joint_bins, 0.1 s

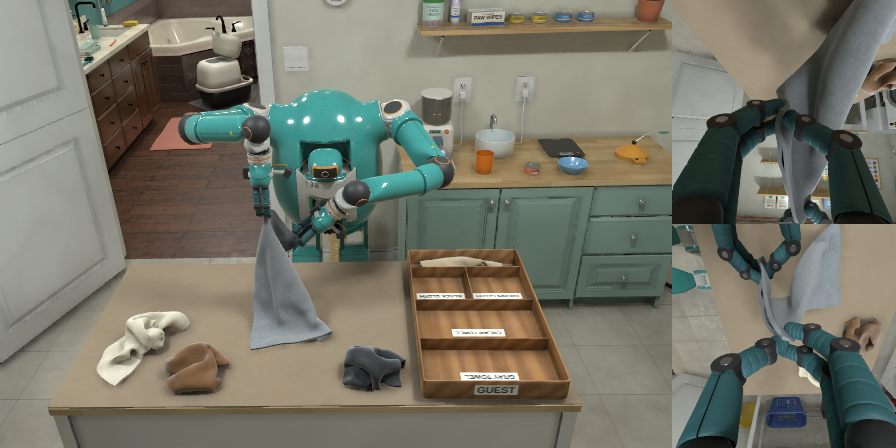R joints 105 51 -69 78 102 -102 51, 522 -154 1113, 0 0 -100, 100 -1 0, 0, tips 0 -4 142, 12 8 145, -12 1 143. L joints 80 38 -60 85 -72 55 49, 495 -86 1002, -4 -76 -64, 100 -6 0, 0, tips 0 6 142, 12 -7 144, -12 -8 144. Torso joints 480. Base. Camera 1977 69 1878, -87 -2 -48, 0 100 -3

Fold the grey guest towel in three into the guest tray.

128 128 128 128 128 128 128 0 128 128 128 128 128 128 128 128 128 128 128 128 128 128 128 128 0 128 127 128 128 129 128 128 129 128 128 128 128 128
